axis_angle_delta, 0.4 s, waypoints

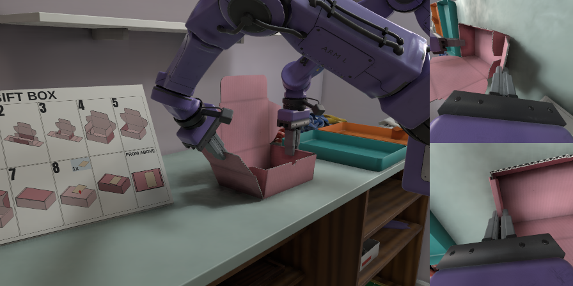R 523 -134 871, 0 0 -100, 3 100 0, 8. L 525 181 922, -2 -68 -73, 2 73 -68, 2. Base. Camera -74 876 1166, 64 -73 -23, -75 -67 2

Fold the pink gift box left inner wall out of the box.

right position: 0.0 0.0 0.0; rotation: -0.56 -0.12 -0.82 0.2; gripper: 0.0
left position: -0.1 0.0 -0.7; rotation: -1.00 0.05 0.00 14.1; gripper: 0.0
base: 0.0 0.0 0.0
